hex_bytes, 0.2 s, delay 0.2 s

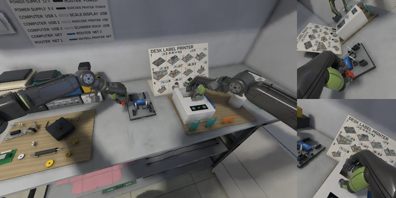R 216 408 469, -31 94 16, -32 -26 91, 30, tips 15 24 124, 21 69 126, 4 69 125, -12 70 122, -28 72 109. L -139 458 461, 6 99 15, -93 11 -35, 2, tips 16 -35 123, 17 -60 125, 6 -45 63, -10 -42 56, -22 -42 51. Base. Head 0 44. Camera 1380, 0 69 72, 100 0 0

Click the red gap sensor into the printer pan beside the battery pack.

7FC7FE7FF800800800B0E80080080080080080080080080080080080080080080080A6EB8BB82B7F1876FFF80C7FE80C8008008008008008008067ED7F8800800800800800800800800
